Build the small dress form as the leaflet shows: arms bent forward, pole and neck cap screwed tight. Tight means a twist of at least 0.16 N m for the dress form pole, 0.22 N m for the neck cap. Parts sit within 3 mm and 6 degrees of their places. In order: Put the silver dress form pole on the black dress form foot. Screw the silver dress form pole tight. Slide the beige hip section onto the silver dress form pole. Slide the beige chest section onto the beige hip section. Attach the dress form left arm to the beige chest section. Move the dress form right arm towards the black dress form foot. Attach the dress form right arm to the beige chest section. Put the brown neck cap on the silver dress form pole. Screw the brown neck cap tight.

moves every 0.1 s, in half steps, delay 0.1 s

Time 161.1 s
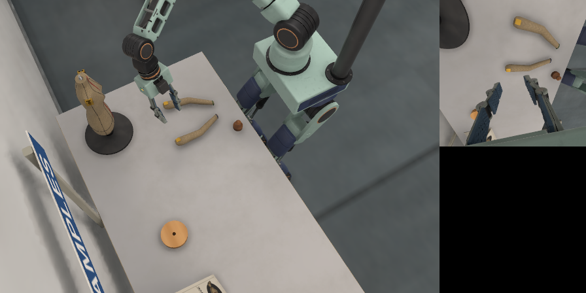C564 R459789420523596484567496574056e489689498

R515516493499462496500
R515516493499462496500
R516516495497462497500
R515516496497462497500e480532488
R512516493499464496500e479532484
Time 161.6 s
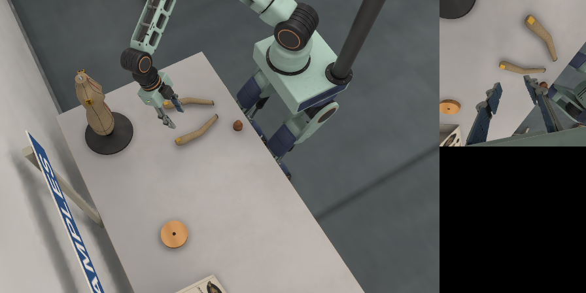C564 R463794418531595493537495593056e483696494

R512516490498462494500
R512518493498462494500
R512518496499462493500
R511518494499464493500
R512518493498464494500
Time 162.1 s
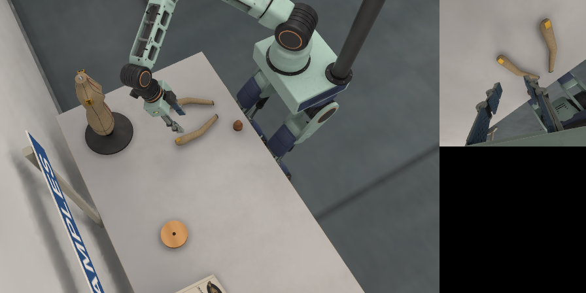C564 R467798416537593503502496600056e477703488

R512522493498464491500
R507524492500464487500
R507528492503466485500
R505530493503468482500
R501534494505474478500
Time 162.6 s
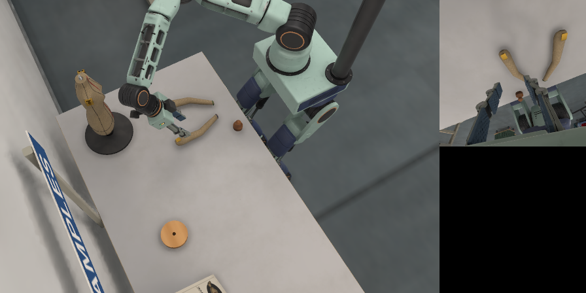C564 R469805414543589516469498595056e472712478

R495540497510480471500e480572434
R489542496513490469500e484582426
R485542497516496469500e491582419
R485536497517498471500
R486532496514500473500
